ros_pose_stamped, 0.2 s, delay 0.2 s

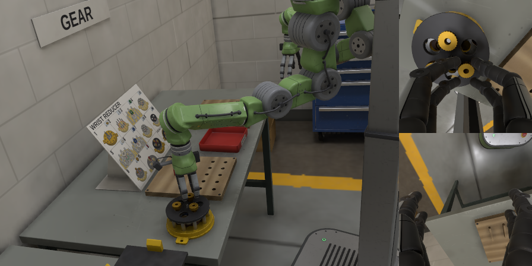R 377 -372 144, 0 0 -100, 0 100 0, 126, tips 18 -74 147, 18 74 147, -18 74 147, -18 -74 147. L 350 572 74, 0 0 -100, 73 -69 0, 14, tips 18 15 146, 18 -15 146, -18 -15 146, -18 15 147. Base. Camera -292 1336 761, 54 -72 -44, -83 -54 -14
right_pose: {position: {x: 0.3766, y: -0.3715, z: 0.1442}, orientation: {x: 0.000, y: -1.000, z: 0.000, w: 0.001}}
right_gripper: {position: 0.1261}
right_thumb: {thumb_x: 0.0184, thumb_y: -0.0738, thumb_z: 0.1467}
right_index: {index_x: 0.0184, index_y: 0.0736, index_z: 0.1467}
right_middle: {middle_x: -0.0184, middle_y: 0.0736, middle_z: 0.1467}
right_ring: {ring_x: -0.0184, ring_y: -0.0736, ring_z: 0.1467}
left_pose: {position: {x: 0.3496, y: 0.5718, z: 0.0741}, orientation: {x: -0.919, y: -0.395, z: -0.001, w: 0.001}}
left_gripper: {position: 0.0144}
left_thumb: {thumb_x: 0.0183, thumb_y: 0.0152, thumb_z: 0.1465}
left_index: {index_x: 0.0184, index_y: -0.0152, index_z: 0.1464}
left_middle: {middle_x: -0.0184, middle_y: -0.0151, middle_z: 0.1465}
left_ring: {ring_x: -0.0184, ring_y: 0.0155, ring_z: 0.1466}
base: {forward: 0.0000, left: 0.0000, turn_left: 0.000}

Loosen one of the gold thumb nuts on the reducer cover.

right_pose: {position: {x: 0.3767, y: -0.3713, z: 0.1442}, orientation: {x: 0.000, y: -1.000, z: 0.000, w: 0.000}}
left_pose: {position: {x: 0.3497, y: 0.5714, z: 0.0655}, orientation: {x: -0.980, y: -0.200, z: 0.000, w: 0.000}}
left_gripper: {position: 0.0143}
left_thumb: {thumb_x: 0.0182, thumb_y: 0.0158, thumb_z: 0.1463}
left_index: {index_x: 0.0184, index_y: -0.0151, index_z: 0.1465}
left_middle: {middle_x: -0.0184, middle_y: -0.0152, middle_z: 0.1463}
left_ring: {ring_x: -0.0184, ring_y: 0.0154, ring_z: 0.1467}
